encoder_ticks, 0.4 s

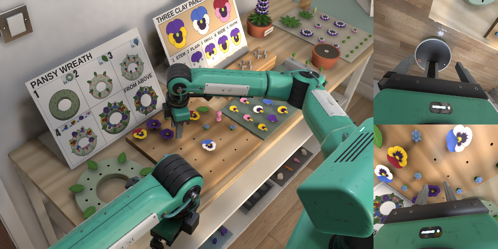R joints 63 56 -64 95 -104 95 -13, 604 -372 76, 0 1 -100, -75 66 0, 40. L joints 93 21 -78 128 -80 99 -72, 359 21 232, -1 0 -100, 0 -100 0, 110. Torso joints 580. Base. Camera 144 382 1019, 34 -60 -72, -85 -53 4
2767,2682,1325,3132,861,3124,1895,40,3102,2288,1163,3504,1142,3172,1229,110,580,0,0,2048

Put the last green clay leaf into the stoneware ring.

2744,2774,1352,3044,880,3086,1844,40,3102,2289,1163,3504,1142,3172,1228,110,580,0,0,2048
